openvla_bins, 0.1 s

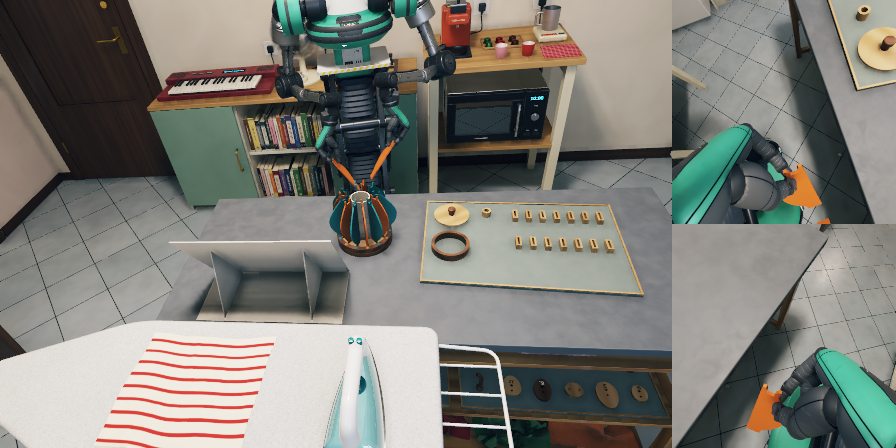R 0 -232 1688, 55 78 30, -82 43 38, 0, tips 16 40 123, 16 54 124, 7 45 63, -10 43 56, -22 41 51. L 196 -287 1637, -36 86 37, -91 -25 -32, 0, tips 16 -41 124, 17 -54 125, 6 -45 63, -10 -43 56, -22 -42 51. Base. Camera 1764, -13 -76 -63

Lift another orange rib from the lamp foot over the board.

129 135 135 128 128 128 0 129 128 129 128 128 128 128 128 128 128 128 128 128 128 128 129 137 136 128 128 128 0 128 128 128 128 128 128 128 128 128 128 128 128 128 128 128 128 128 128
